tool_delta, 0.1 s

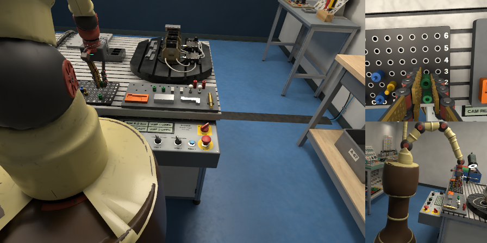R -349 536 834, 0 100 0, 100 0 -3, 16. Base. Camera 1505, 3 67 74, 100 -4 0

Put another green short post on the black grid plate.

R500500509500500500484 B500500500
